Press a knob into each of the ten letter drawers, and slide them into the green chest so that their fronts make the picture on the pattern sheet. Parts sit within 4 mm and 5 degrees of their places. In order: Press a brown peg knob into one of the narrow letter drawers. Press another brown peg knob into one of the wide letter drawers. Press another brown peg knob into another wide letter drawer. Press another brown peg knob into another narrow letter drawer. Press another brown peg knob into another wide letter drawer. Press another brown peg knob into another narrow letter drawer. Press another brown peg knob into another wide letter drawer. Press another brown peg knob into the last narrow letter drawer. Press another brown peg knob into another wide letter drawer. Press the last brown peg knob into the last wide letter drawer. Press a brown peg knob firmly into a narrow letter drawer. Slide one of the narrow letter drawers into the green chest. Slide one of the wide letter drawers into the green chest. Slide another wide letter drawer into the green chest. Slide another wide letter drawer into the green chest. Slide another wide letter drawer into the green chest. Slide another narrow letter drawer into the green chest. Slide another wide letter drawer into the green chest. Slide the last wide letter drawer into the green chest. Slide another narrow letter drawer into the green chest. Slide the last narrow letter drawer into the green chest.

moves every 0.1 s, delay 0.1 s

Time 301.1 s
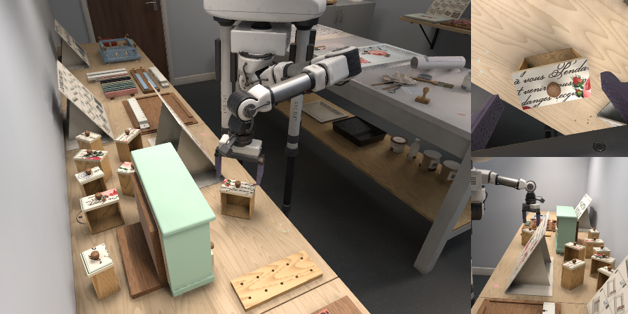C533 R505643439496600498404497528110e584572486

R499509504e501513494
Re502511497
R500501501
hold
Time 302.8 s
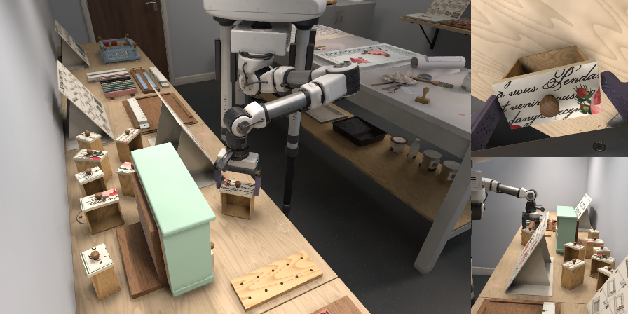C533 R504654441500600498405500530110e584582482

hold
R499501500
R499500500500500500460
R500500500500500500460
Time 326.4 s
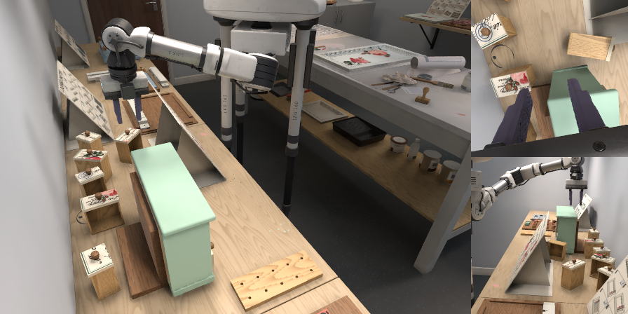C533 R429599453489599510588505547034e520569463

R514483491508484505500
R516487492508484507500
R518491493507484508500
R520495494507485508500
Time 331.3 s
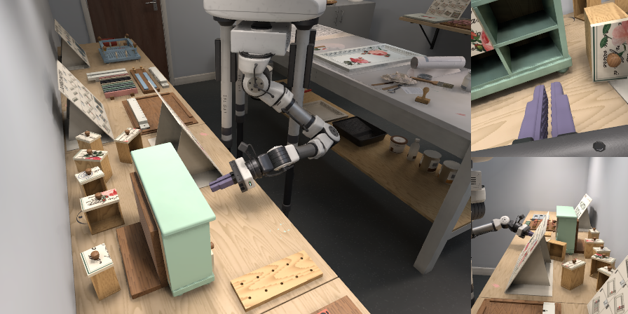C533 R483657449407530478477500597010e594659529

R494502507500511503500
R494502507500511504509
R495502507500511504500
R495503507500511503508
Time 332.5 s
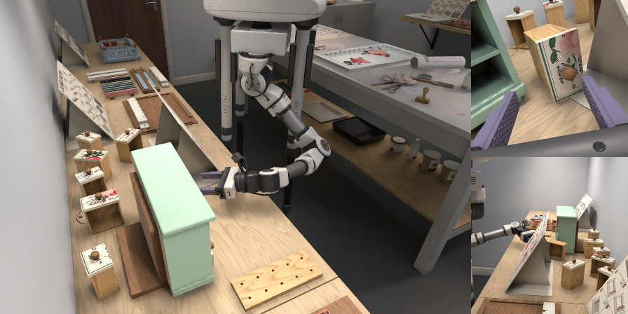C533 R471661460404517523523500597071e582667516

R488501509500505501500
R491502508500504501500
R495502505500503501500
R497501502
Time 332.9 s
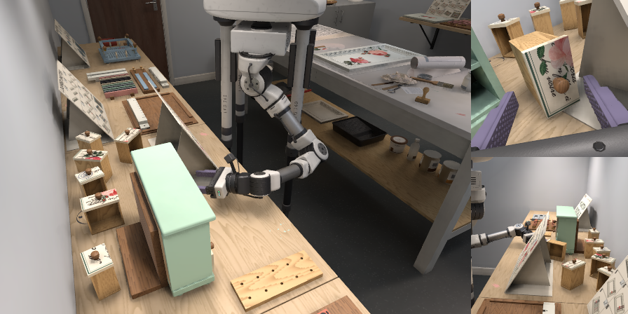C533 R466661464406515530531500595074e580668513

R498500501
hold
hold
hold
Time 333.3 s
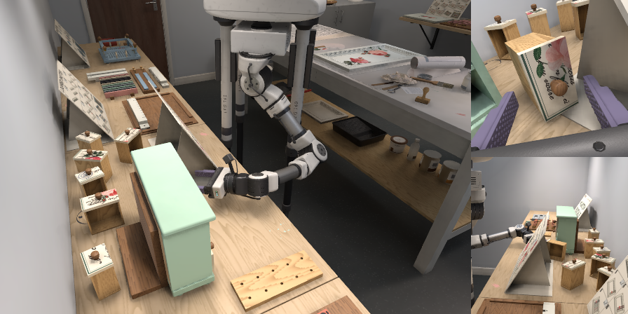C533 R465661465406514532532500595074e579668513

R498500501
R496500503
R492501504
R489502503
R487502503
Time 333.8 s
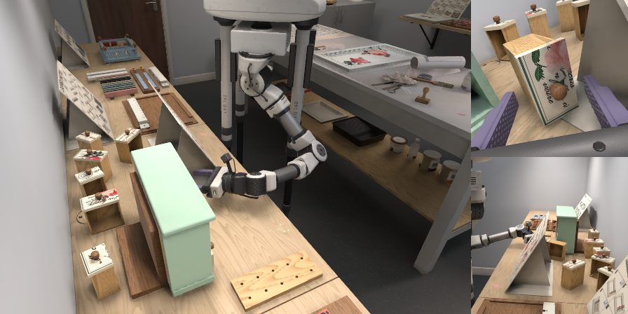C533 R463661466406514532532500595074e578668512

R486502504
R488502504
R490502504
R492501503
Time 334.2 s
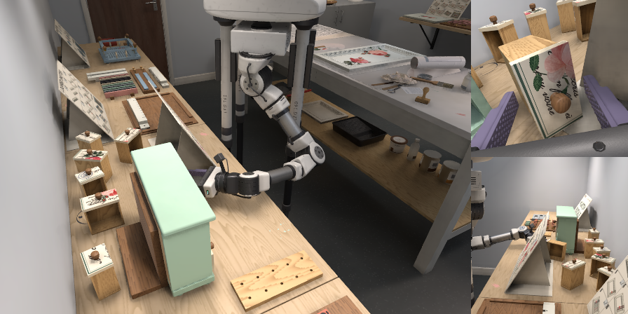C533 R457662467406514532532500595074e576669511

R493501503
R495501502
R497501501
hold
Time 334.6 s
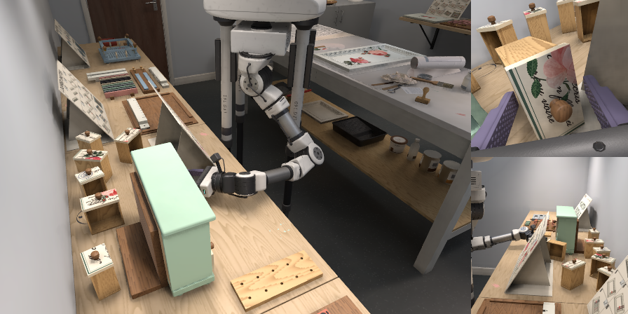C533 R455663468406514532532500595074e575670510

hold
R500501500500500500460
R500500500500500500460
R500500500500500500460
R500500500500500500460
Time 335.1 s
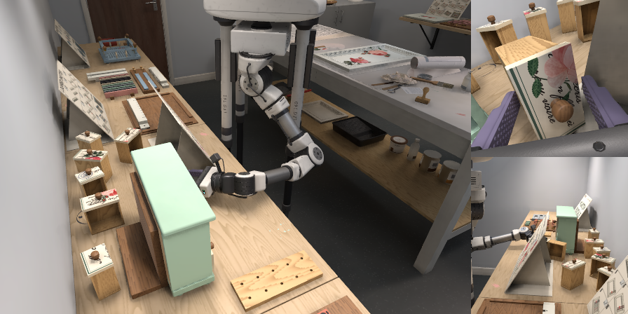C533 R455663468406514532532500595070e575670510

R500500500500500500490
R500500500500500500490
R500500500500500500490
R500500500500500500490
hold
R502500500
R504500499
R505500498
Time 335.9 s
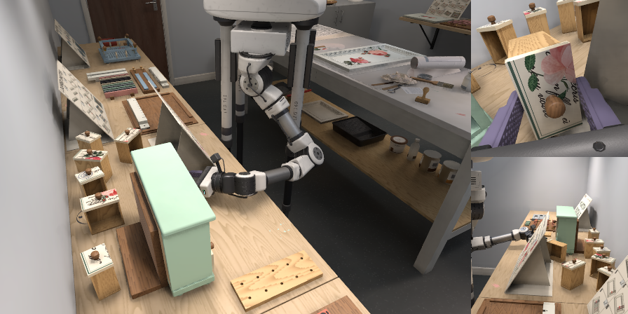C533 R455663468406514532532500595058e575670510

R506499497
R507499497
R506499498
hold
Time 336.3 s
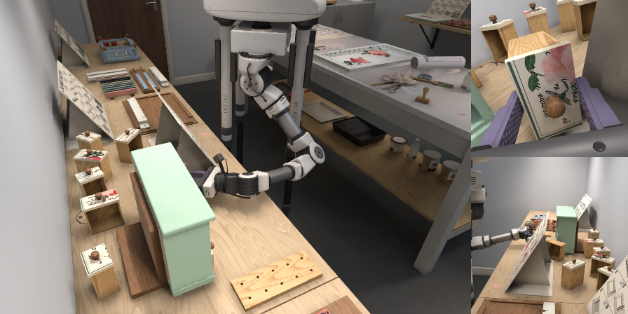C533 R457663467406514532532500595058e576669511

hold
hold
R500500500500500500514
R500500500500500500510
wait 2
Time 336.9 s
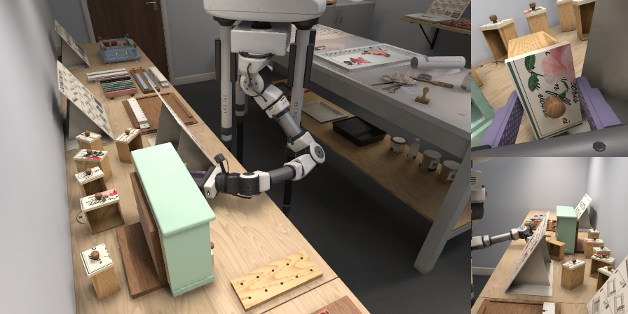C533 R458663467406514532532500595065e577669511

R499500500
R498501500500499500500
R497501500500498500500
R497501501500497500500
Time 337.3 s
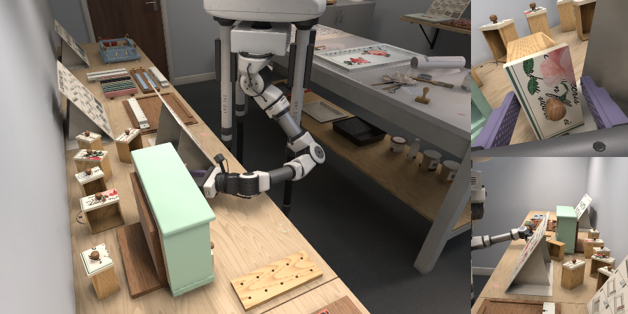C533 R458663467406514531532500595068e576669511

R496501501500497500500
R496502501500496499500
R496502501500496499500
R497501501
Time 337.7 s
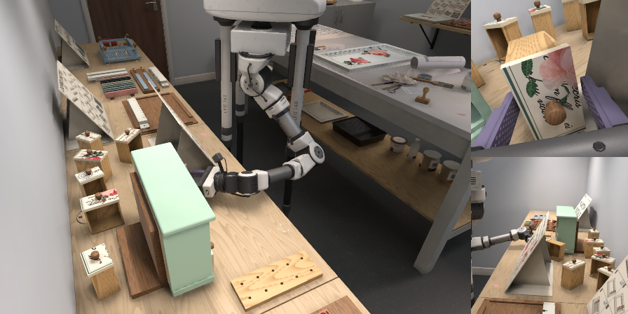C533 R456663468405515527527500596068e577670513

R497501501500498500500
hold
R499500500
hold
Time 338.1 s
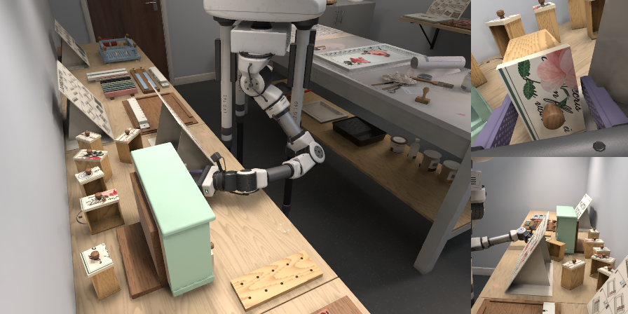C533 R455664468404515524524500597068e577670514

R500500500500500500460
R500500500500500500460
R500500500500500500460
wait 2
R500500500500500500460
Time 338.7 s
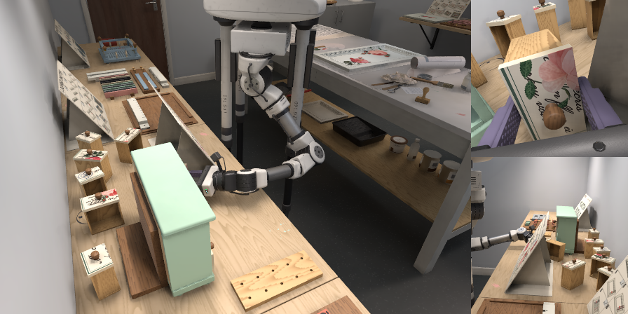C533 R455664468404515524524500597059e577670514

R500500500500500500490
R500500500500500500490
R500500500500500500490
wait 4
R501500500
hold
R503498500
R505497500
R508497499
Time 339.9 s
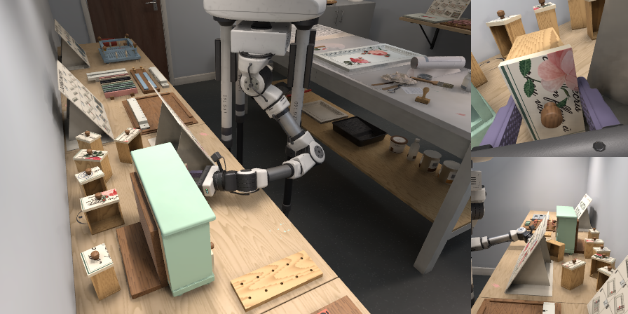C533 R455664468404515524524500597057e577670514

R510498498
R511498497
R512499497e502501507
R512500497
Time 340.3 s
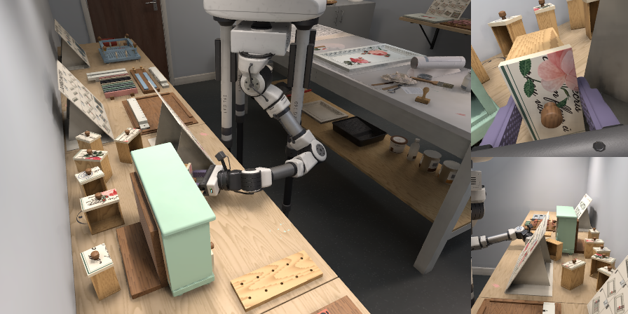C533 R459663467404515524524500597057e579669515

R512500497
R510500498
R509500498
R507500498
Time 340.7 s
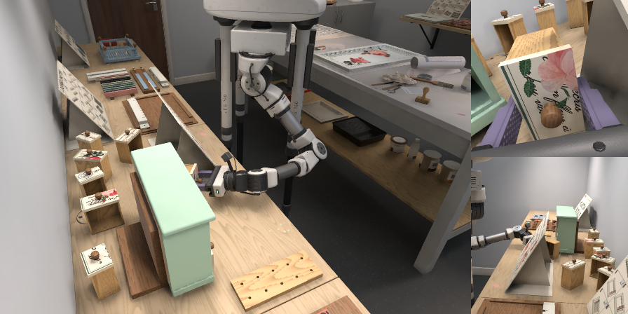C533 R464663466404515524524500597057e580669518

R506500499
R504500500
R503500500
hold
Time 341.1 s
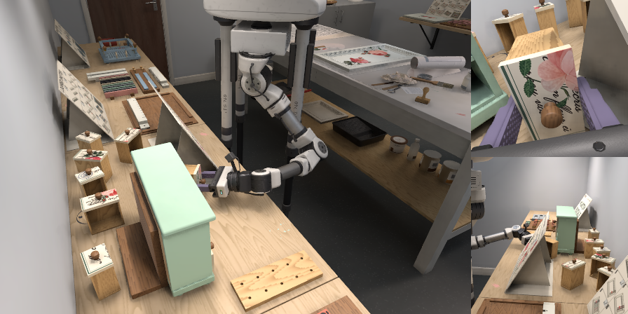C533 R466663465404515524524500597057e581669519

hold
hold
R501500500
R502501500500500501500
R504503499500499502500
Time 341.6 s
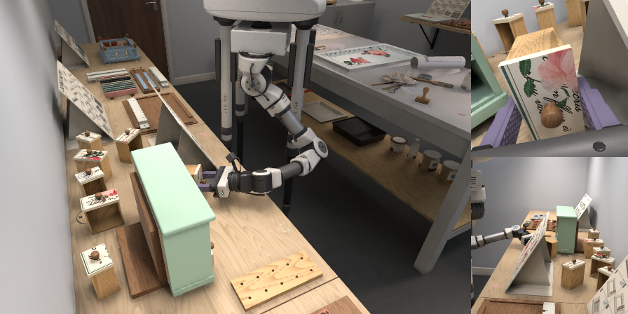C533 R467663465404515524524500597057e581669519

R504504499
R504503499500500502500
R503502499
R503502499
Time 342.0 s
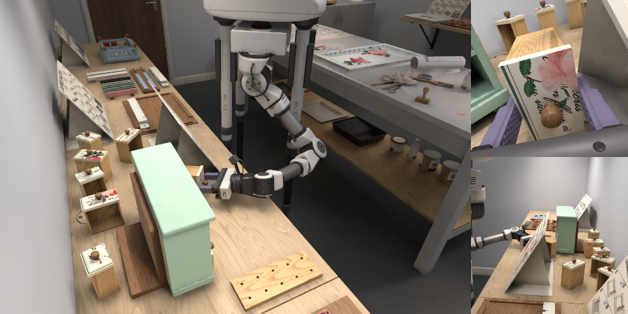C533 R469664465403512523524501597057e581670521

R502502500500500500514
R501502500500500500509
hold
R500500500
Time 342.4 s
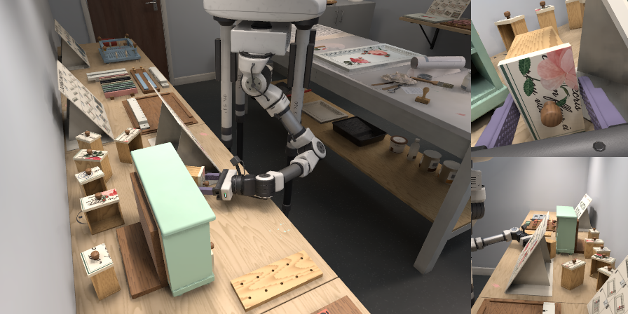C533 R469664465403511523524501597064e580671522

hold
R500499500500499500500
R501500500500498500500
R501500500500497499500
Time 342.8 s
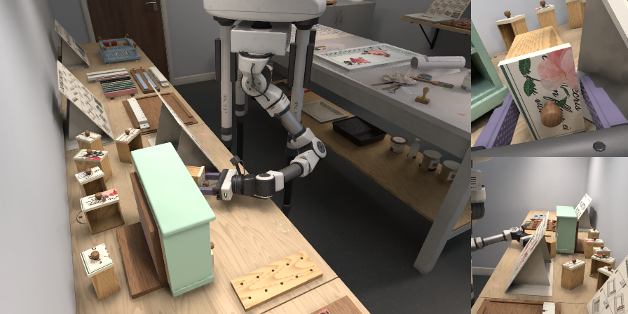C533 R469664465403511523523501597066e581671522

R502500500500497499500
R502500499500496499500
R502500499500496499500
hold
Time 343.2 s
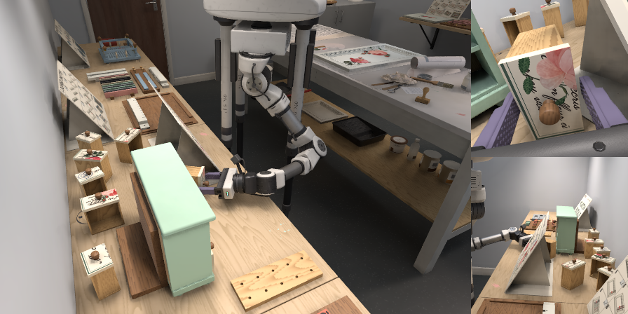C533 R470664465402513518518501598066e582671525

R501500499501498500500
hold
R500500500500500500460
R500500500499500500460
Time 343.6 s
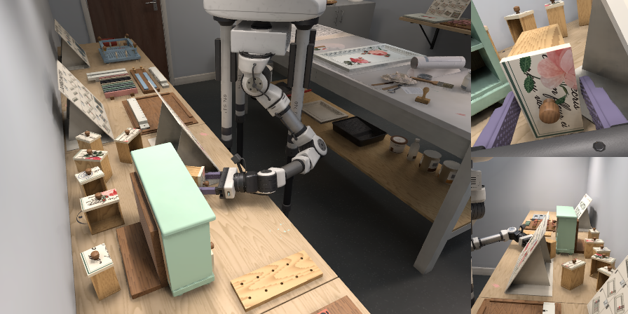C533 R470664464402513515516500599066e582670526

R500501500500500500460
R500500500500500500460
R500500501500500500490
R500500500500500500490
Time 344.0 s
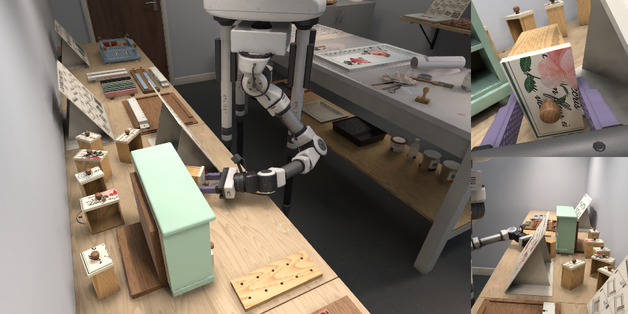C533 R470664464402513515516500599056e582670526

R500500500500500500490
hold
R500499500
R501498500
R502497499
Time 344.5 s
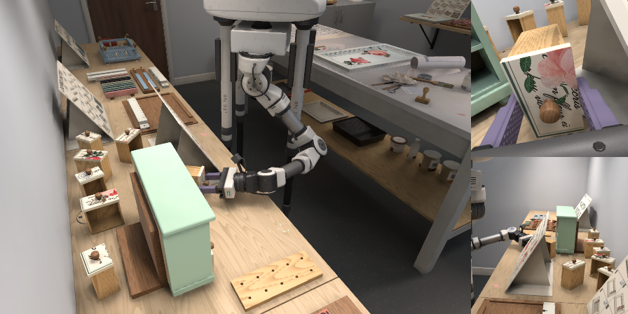C533 R470664464402513515515500599056e582670526

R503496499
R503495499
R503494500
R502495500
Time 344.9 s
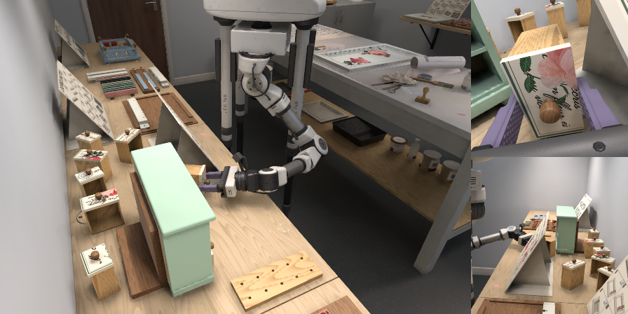C533 R472663464402513515516500599056e583670526

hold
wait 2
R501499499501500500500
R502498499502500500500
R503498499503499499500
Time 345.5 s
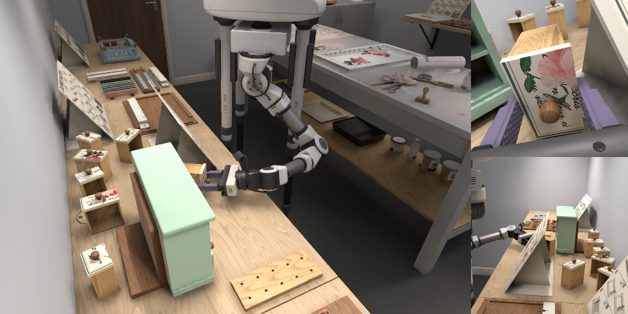C533 R472662464402513515516500599056e584669526

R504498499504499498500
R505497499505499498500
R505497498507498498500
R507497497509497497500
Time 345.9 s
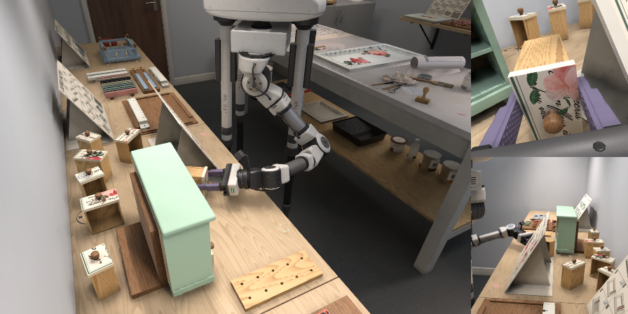C533 R474661463402514515514494599058e585667525

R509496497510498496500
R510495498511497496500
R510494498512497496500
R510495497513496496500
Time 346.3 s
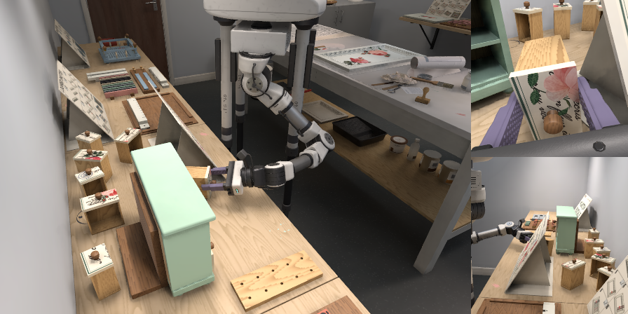C533 R477659462402517514510480597057e589663524

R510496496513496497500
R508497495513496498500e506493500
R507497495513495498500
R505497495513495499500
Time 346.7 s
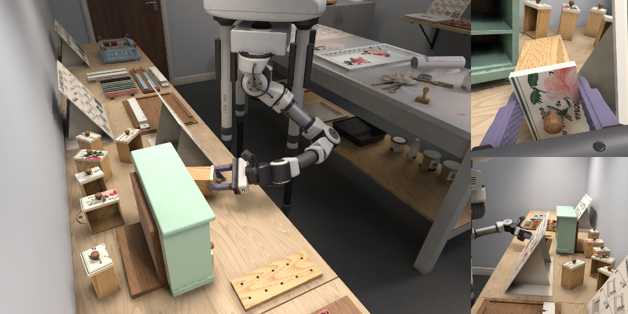C533 R480658461403520512504464593057e593658524

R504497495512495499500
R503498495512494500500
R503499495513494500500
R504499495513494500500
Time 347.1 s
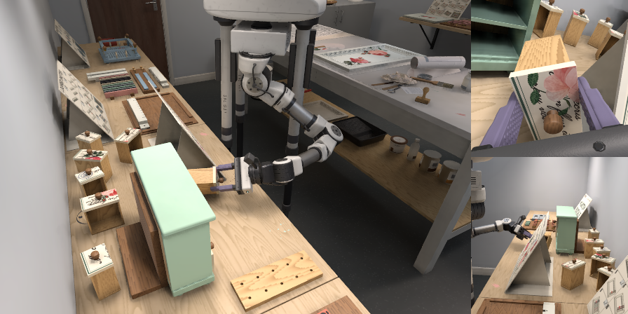C533 R483656458402520508496446584057e595656524

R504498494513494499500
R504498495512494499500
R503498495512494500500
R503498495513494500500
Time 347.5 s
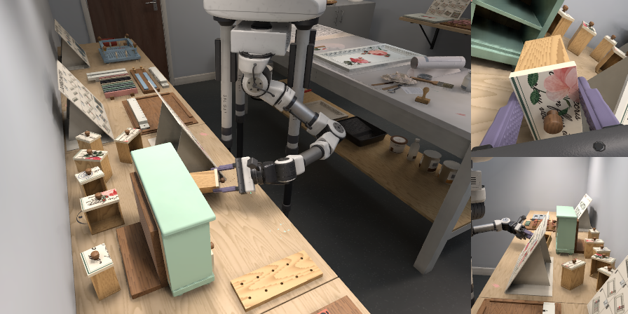C533 R484656456402520503488431572057e598652525

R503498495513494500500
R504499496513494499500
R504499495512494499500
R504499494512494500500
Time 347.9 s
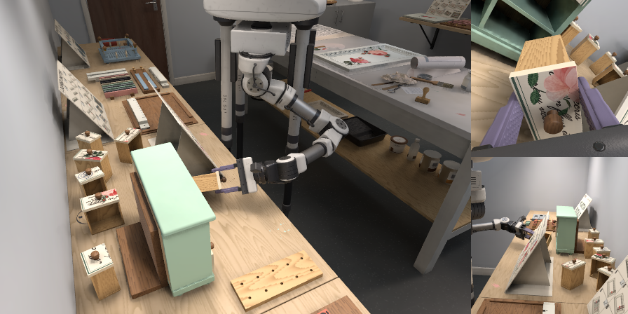C533 R485655454402521498482420557057e600649525

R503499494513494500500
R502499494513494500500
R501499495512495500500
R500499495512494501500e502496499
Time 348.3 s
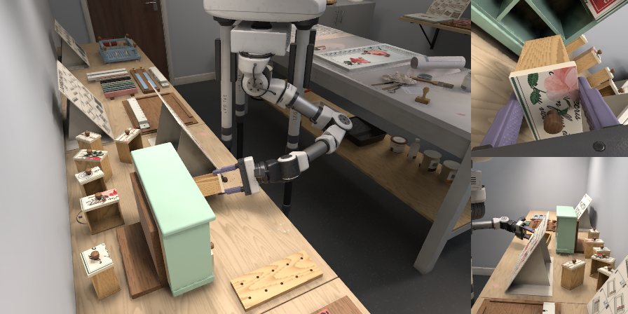C533 R487655452403522494477411539057e602644524

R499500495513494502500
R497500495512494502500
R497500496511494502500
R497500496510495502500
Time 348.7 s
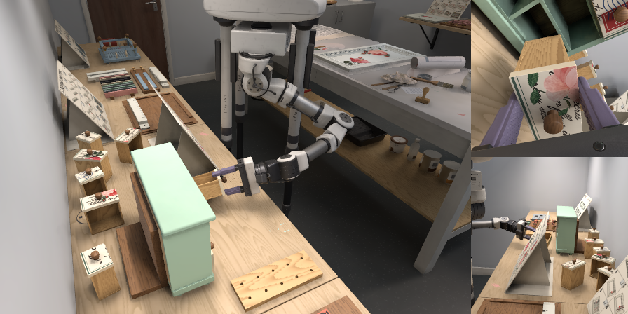C533 R486655450403522490477406523057e603642523

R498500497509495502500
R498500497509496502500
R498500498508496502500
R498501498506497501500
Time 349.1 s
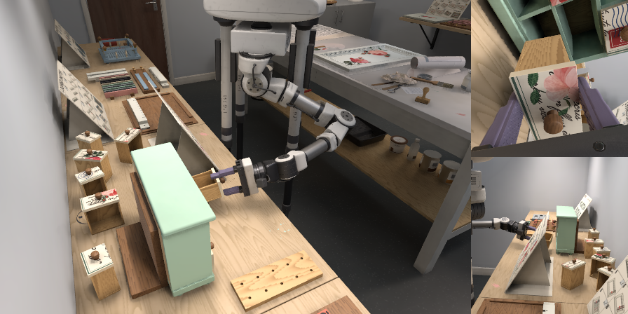C533 R485655448403521486478403506057e604640522

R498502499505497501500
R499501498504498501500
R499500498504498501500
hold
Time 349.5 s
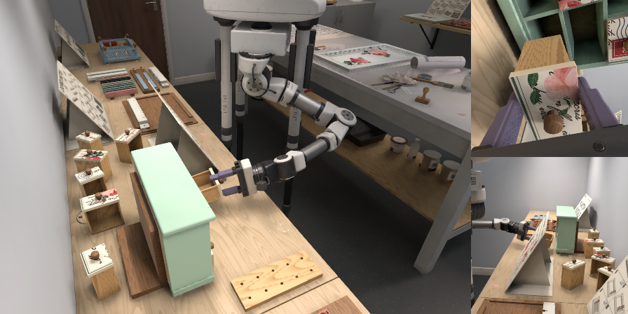C533 R484656448404521483479402498057e604639522

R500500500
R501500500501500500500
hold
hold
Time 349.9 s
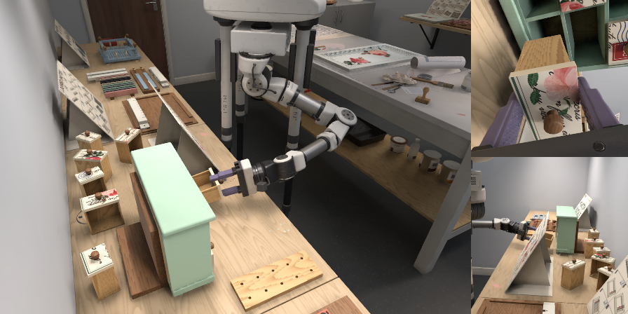C533 R484656447404521483480402495057e604638521

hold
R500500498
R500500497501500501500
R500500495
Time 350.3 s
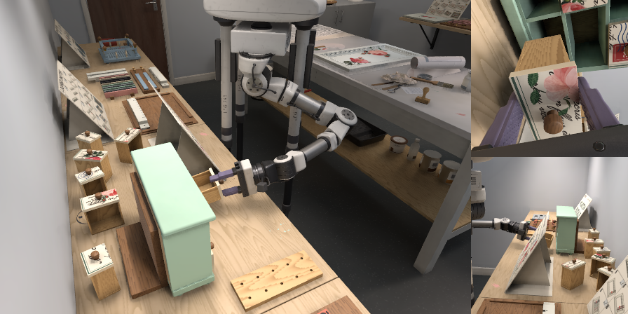C533 R485656447404521483480402494057e604638521

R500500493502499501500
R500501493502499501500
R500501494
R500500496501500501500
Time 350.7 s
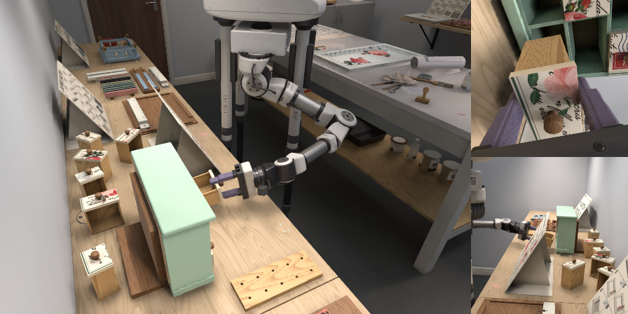C533 R485656445404520483481402492057e604639520

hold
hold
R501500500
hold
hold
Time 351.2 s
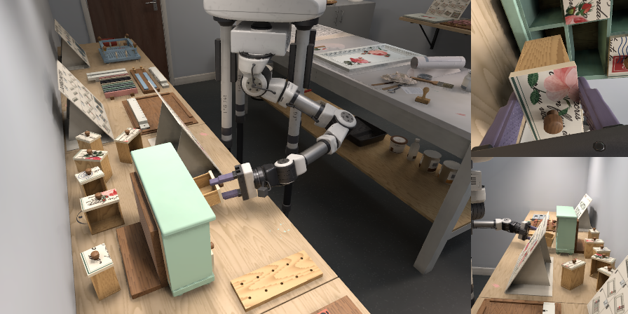C533 R485656444403520483482402491057e603639519

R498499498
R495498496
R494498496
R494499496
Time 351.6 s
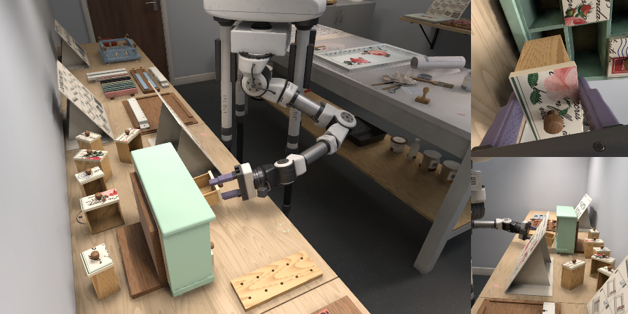C533 R484656443403520483482402491057e603639518

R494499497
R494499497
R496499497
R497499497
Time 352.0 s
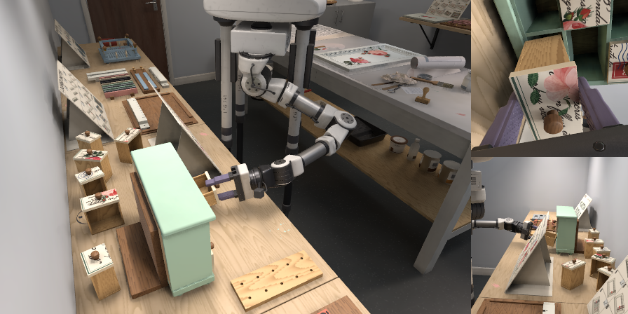C533 R481655441403520483482402491057e602639515

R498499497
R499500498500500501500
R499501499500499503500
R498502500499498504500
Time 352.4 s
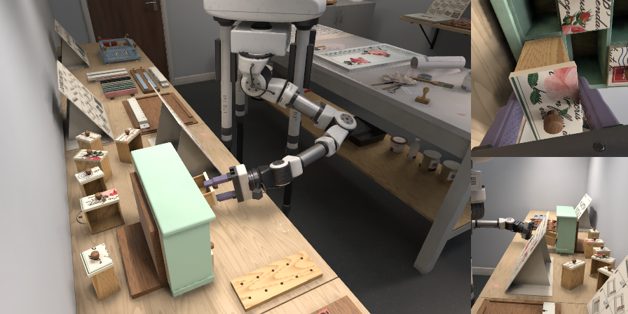C533 R480655440403519483482402491057e601639514

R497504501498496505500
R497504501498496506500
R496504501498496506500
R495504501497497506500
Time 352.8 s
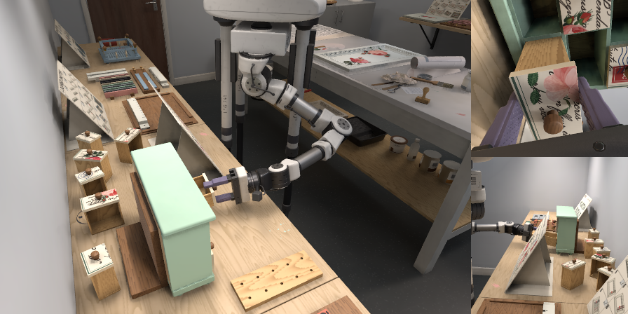C533 R479657441403512479489401492057e599646518

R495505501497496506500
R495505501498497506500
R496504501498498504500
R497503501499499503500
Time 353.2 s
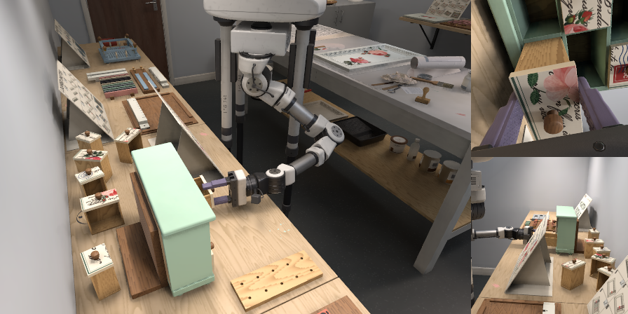C533 R477658441404503474498400495056e595656523

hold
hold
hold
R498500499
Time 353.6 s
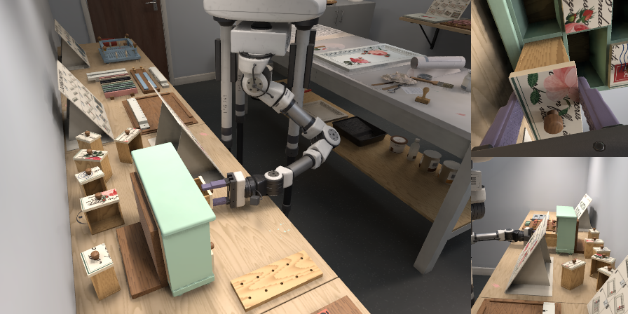C533 R477659441404500473501400496056e593659525

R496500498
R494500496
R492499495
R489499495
